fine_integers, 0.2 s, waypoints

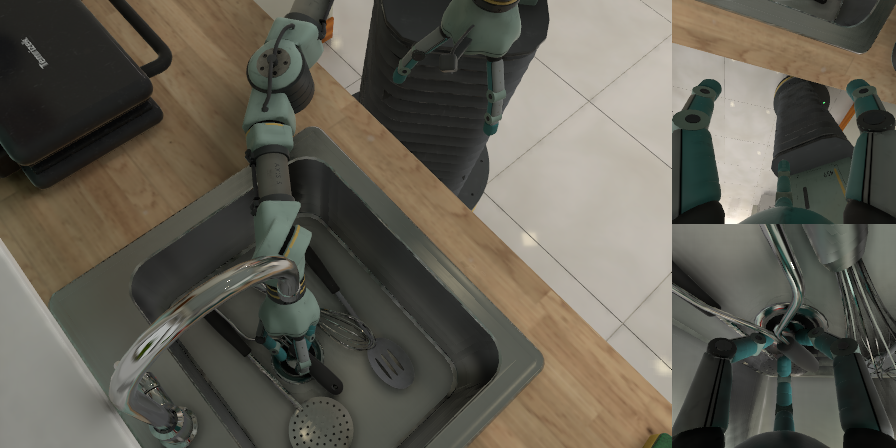R 769 -258 27, 43 13 -89, 1 99 15, 31, tips 0 -22 147, 21 12 147, -22 13 147. L 449 -64 371, 0 0 -100, 0 -100 0, 142, tips 0 82 147, 71 -41 147, -71 -41 147. Camera 979 -235 974, -44 3 -90, -8 99 7
76904,-25789,2663,624,26898,1959,3099,0,-2159,14682,2052,1156,14727,-2183,1288,14679,44864,-6378,37135,-31395,-2,29,14210,0,8202,14656,7111,-4103,14652,-7109,-4104,14653

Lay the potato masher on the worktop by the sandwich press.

76919,-25798,2946,744,26904,1947,4420,0,-2852,14673,2852,1656,14527,-2487,1454,14677,44860,-6389,37148,-31406,-3,12,14210,0,8202,14656,7111,-4103,14652,-7109,-4104,14653
